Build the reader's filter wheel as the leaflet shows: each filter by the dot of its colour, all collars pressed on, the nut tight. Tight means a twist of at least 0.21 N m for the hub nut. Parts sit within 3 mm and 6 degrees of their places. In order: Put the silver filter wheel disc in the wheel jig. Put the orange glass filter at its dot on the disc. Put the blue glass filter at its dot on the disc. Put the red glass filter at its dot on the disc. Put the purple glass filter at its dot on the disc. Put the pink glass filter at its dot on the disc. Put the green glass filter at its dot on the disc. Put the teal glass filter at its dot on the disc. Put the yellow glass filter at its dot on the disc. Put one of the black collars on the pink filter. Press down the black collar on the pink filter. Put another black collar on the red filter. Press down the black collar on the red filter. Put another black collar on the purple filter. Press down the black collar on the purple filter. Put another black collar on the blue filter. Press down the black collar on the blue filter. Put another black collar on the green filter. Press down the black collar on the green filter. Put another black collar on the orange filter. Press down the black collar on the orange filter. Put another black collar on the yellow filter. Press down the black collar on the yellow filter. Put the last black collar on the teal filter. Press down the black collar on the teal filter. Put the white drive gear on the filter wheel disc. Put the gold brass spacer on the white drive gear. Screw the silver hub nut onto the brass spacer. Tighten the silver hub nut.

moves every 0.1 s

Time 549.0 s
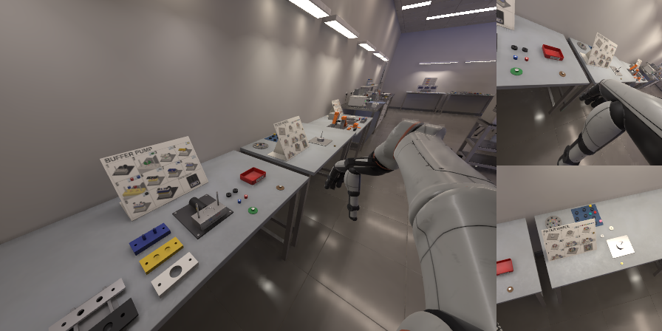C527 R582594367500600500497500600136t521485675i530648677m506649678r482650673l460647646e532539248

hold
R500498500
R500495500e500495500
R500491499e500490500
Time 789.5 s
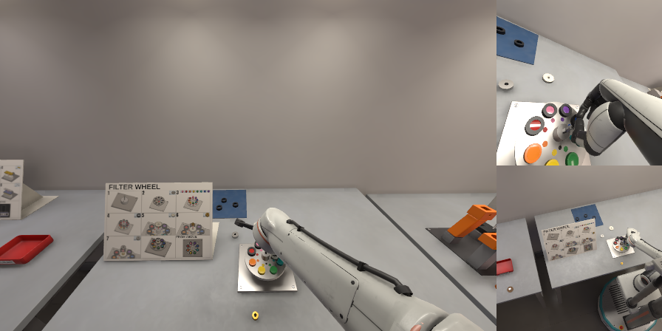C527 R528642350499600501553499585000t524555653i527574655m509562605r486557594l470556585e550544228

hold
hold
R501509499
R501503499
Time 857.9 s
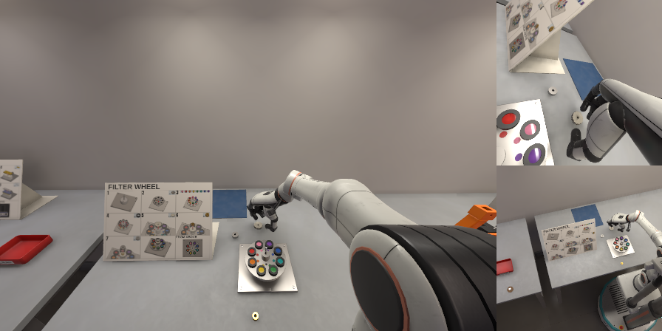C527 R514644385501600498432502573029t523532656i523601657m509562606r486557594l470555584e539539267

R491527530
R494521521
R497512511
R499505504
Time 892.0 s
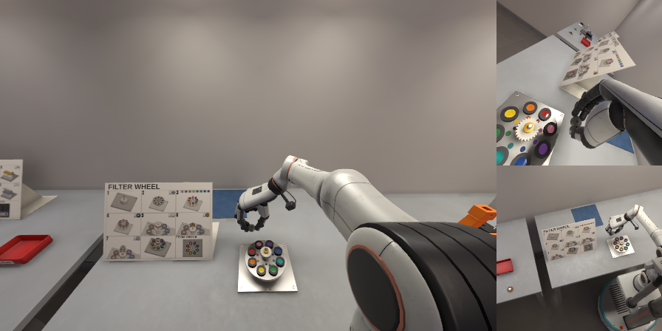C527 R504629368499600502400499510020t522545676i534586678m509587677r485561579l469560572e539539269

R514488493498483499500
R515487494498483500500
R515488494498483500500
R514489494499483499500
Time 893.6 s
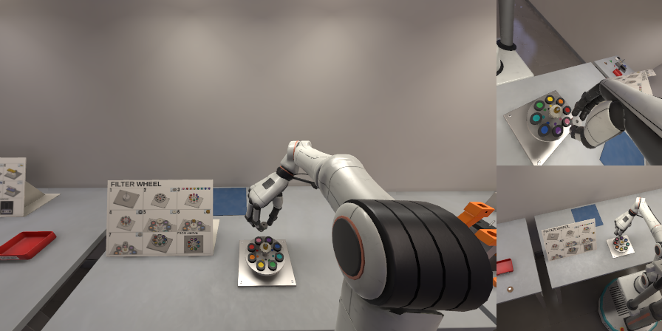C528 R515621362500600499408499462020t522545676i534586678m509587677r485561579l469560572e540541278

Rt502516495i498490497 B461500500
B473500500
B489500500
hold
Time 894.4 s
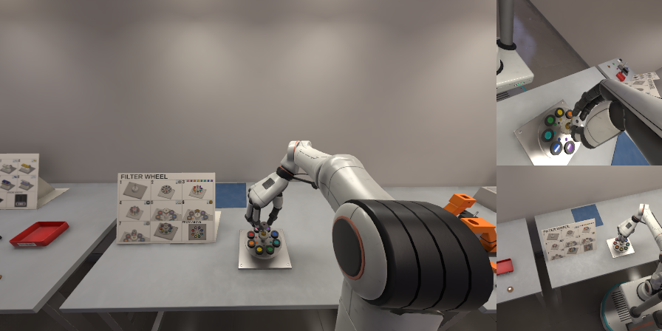C527 R515621363500600500408500462020t522545676i534586678m509587677r485561579l469560572e540541278

R501507501
R500509500
R500508499
R500506499
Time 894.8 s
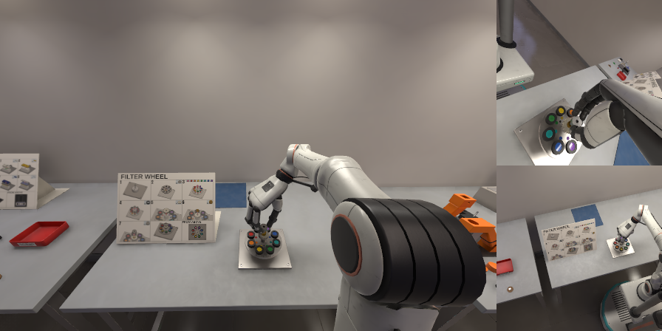C527 R515624363500600499408500462020t522545676i534586678m509587677r485561579l469560572e540541280

R500504499
R501504499
hold
hold
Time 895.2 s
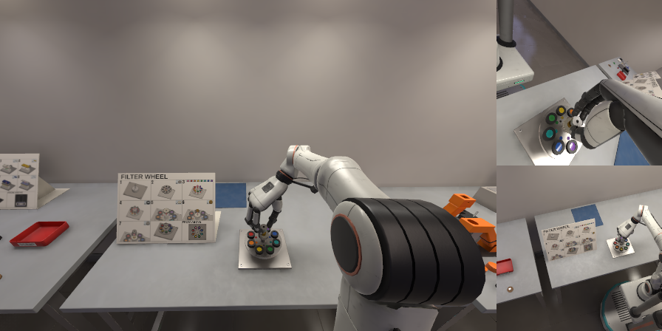C527 R515625363499600500408499462020t521545676i534585677m509587677r485561579l469560572e540541280

hold
hold
hold
R501501499
R501499499
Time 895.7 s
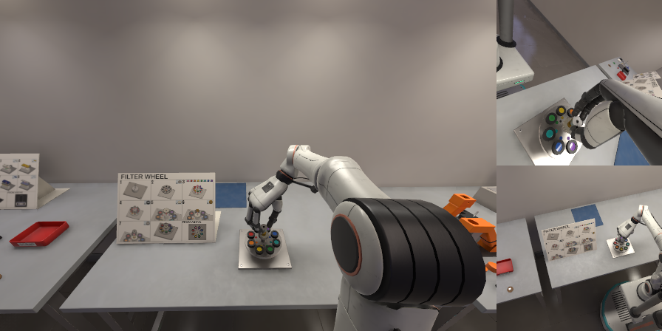C527 R515625363500600500408499462020t521545676i534586677m509587677r485561579l469560572e540541280

R501499498
R501498498
R501499498
hold
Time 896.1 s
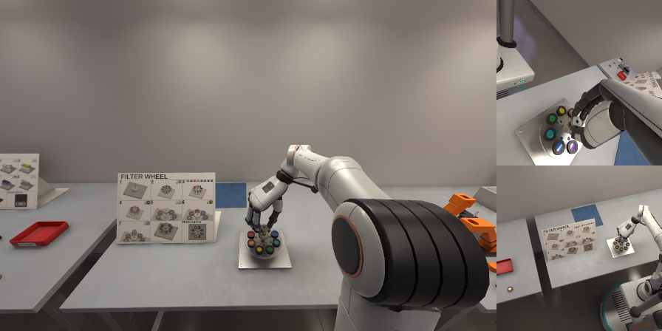C527 R515625363500600500408500462020t521545676i534586678m509587677r485561579l469560572e540541279

R500502499
R500503499
R501503499
hold
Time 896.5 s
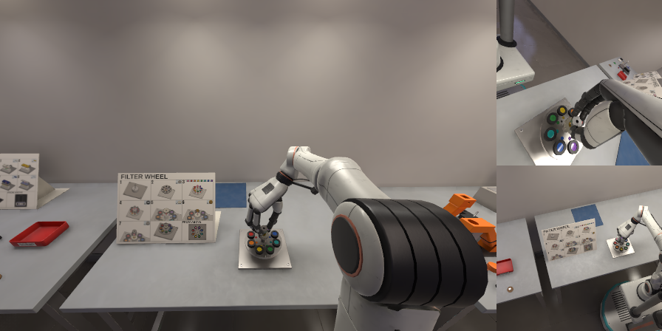C527 R515626363500600500408500462020t521545676i534586678m509587677r485561579l469560572e540541279

hold
hold
R500501499
R500503499
R500503499
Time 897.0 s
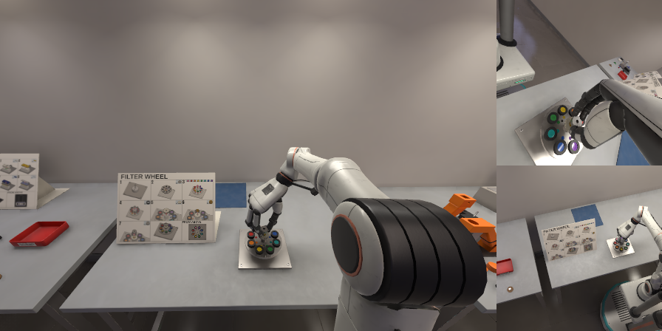C527 R515627363500600500408500462020t521545676i534586678m509587677r485561579l469560572e540541279

R499502499500504500500
R499502499500521500500
R500502499500540500500t503517496m500495499
R500502499500548500500
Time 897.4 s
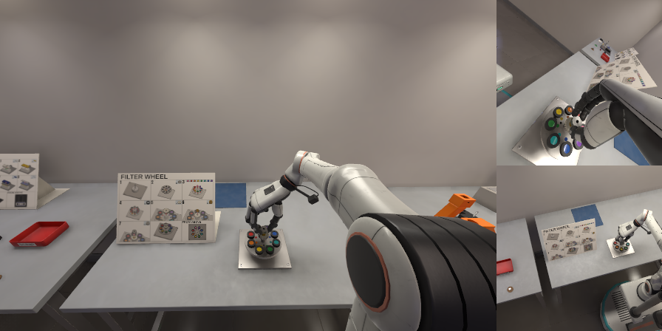C527 R515627363500600498400500492020t521544676i534585677m509587677r485561579l469560572e540539271

R500502499501547500500
R500502499502544500500
R500502499502539500500
R500502499502535500500
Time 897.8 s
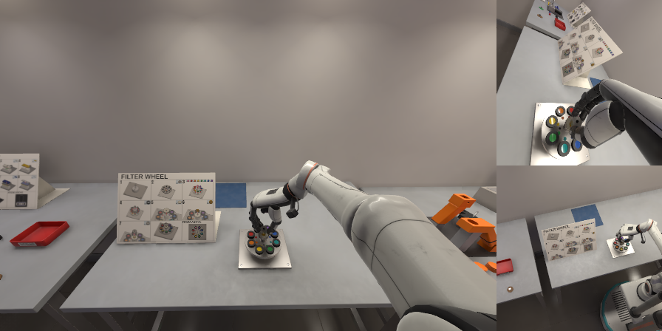C527 R515627363499600498420501560020t521545676i534585677m509587678r485561579l469560572e538538250

R501502499502531499500
R501503499502527499500
R501503499501524499500
R501503499501524499500
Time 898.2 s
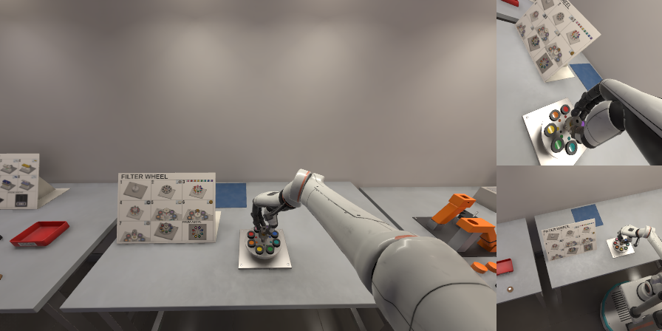C527 R515627363499600499450501587020t521545676i534586678m509587678r485561579l469560572e539540237

R501503499501523499500t504516495i497490496m499493497
R501503499501521499500
R501503500500520499500
R501503500500521499500
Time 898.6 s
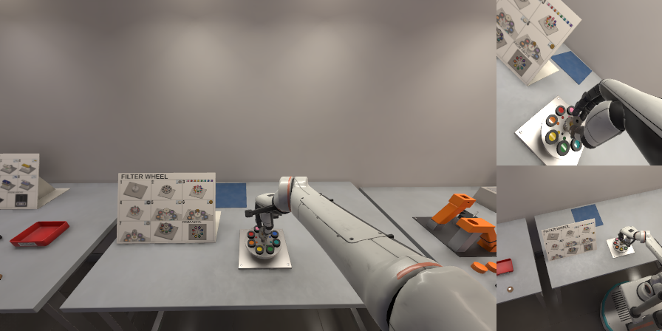C527 R515627363499600499482501598020t522545676i533586677m508587677r485561579l469560572e542542232

R501503500500521499500
R501502499500521499500
R501502499500522499500
R501503500500523499500
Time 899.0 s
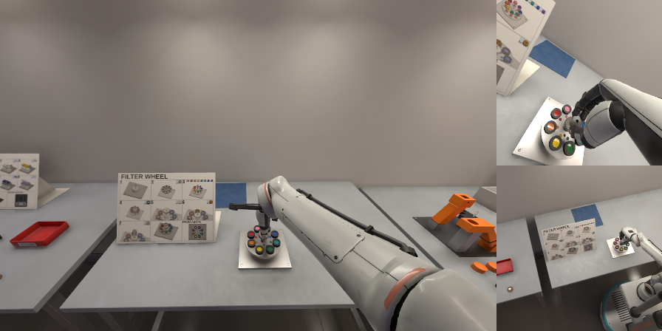C527 R515627363499600500515500599020t523545676i533587677m508587677r485561579l469560572e546542232

R502502500500523499500t501516496
R502502500499527499500
R502502500499535498500
R502502500499541498500
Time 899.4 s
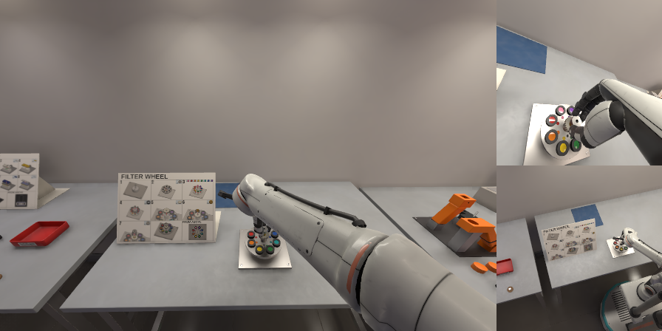C527 R515627363499600501558500581020t523545676i533586677m508586677r485561579l469560572e547540240

R502502500499546498500m500495498
R502501500499549499500
R502501500499550499500
R503501499498551499500
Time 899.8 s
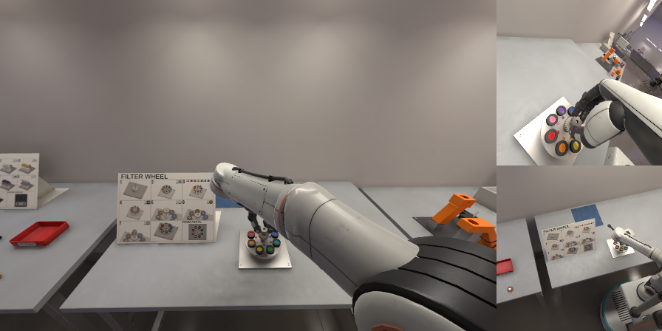C527 R515627363499600501598500520020t522544676i533586677m509586677r485561579l469560572e537538261

R503501499498551499500
R502501499498548499500t500513496i499493498m500497499
R502501499498531499500t500505499i500498500m500499500
R502501499498515499500t501500500i500501500m500501500
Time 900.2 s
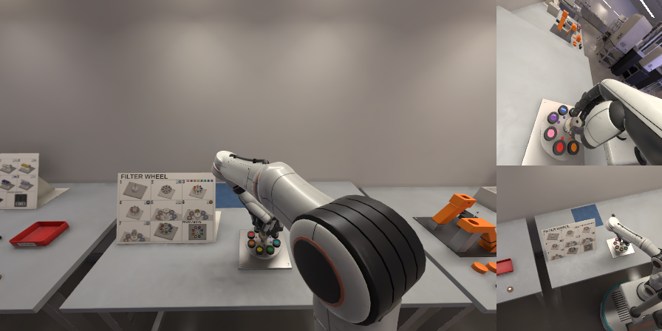C527 R515627363500600500593500463022t521543677i533585677m509587677r485561579l469560572e528541279

R502501498499503500500t501499500i500502500m500501500
R502501498499493500500t501499500i500503500m500502500
R501500499500476500500t500499500i500503500m500503500
R501500499500459500500t500498500i500503500m500504500
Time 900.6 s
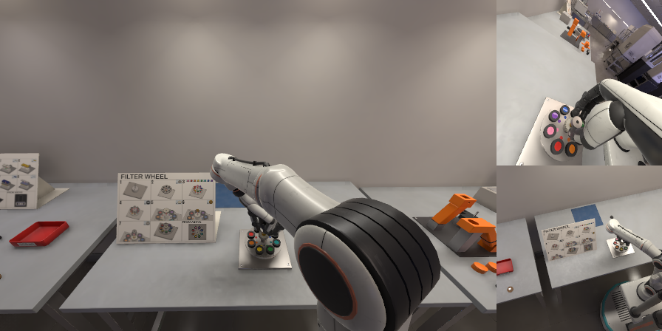C527 R515628363501600499599499486027t522540677i533589677m509589677r485561579l469560572e529541276

R501499498500452501500
R501498498501451501500t500499499m500501500
R501498498501452501500i500501500m500501500r500500504l501498504
R500499498501451501500i500502501m500502501r501499505l500498504
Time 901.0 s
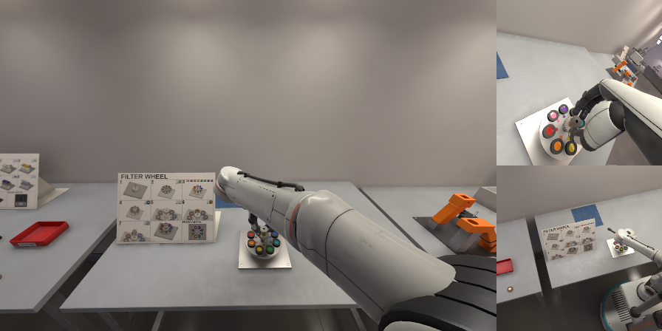C527 R515628363500600498582501557030t522539676i533590677m509591677r486560582l469558574e539538256

R500499499501451501500l501496505
R500498499502454501500t499500501i500502501r501496506l500498506
R500498499502462502500r500497506l500500505
R501498499502470502500r499499503l501500504
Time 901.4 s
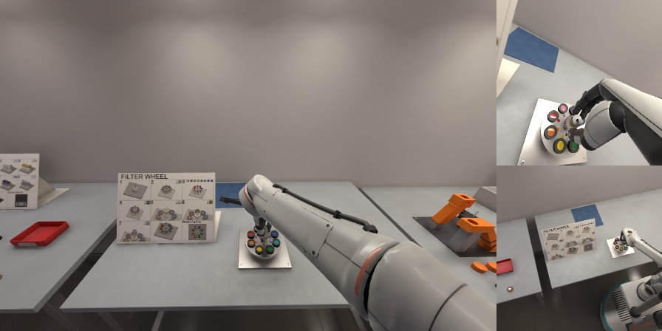C527 R515628363501600498532502595032t521539677i533593678m509593678r487557589l469556581e547540238

R501499499502473501500r499500503l501500502
R501498499502476501500r500500503l501500502
R501498500501478502500r500500503l500500502
R501499501501480502500r500500503l501500502
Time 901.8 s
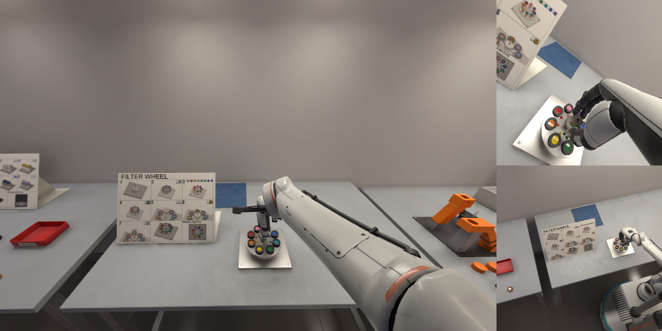C527 R515628363500600499496501600032t521539677i533593678m509593678r486557592l469556583e545542232

R501499501501480501500
R501499500501479501500l501499501
R501498500500479501500
R501498500500479501500
